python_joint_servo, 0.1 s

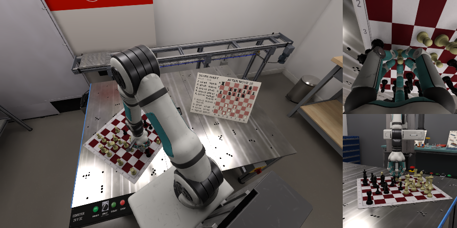R joints -6 40 125 -1 15 33, 457 41 43, 0 0 -100, 90 -44 0, 26, tips 0 -21 146, 19 -6 147, 12 17 147, -12 17 147, -19 -6 147. Torso joints 762. Base. Camera 4 143 902, 50 -36 -78, -58 -81 0
arm.servo_j([-0.105, 0.693, 2.187, -0.015, 0.260, 0.577])
arm.gripper.move(0.026)
arm.move_thumb(0.000, -0.021, 0.146)
arm.move_index(0.019, -0.006, 0.147)
arm.move_middle(0.012, 0.017, 0.147)
arm.move_ring(-0.012, 0.017, 0.147)
arm.move_little(-0.019, -0.006, 0.147)
torso.move(0.762)
base.move(0.000, 0.000, 0.000)

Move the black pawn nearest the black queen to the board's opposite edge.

arm.servo_j([-0.105, 0.669, 2.194, -0.015, 0.276, 0.576])
arm.gripper.move(0.025)
arm.move_index(0.019, -0.007, 0.146)
arm.move_ring(-0.012, 0.018, 0.146)
arm.move_little(-0.019, -0.006, 0.146)
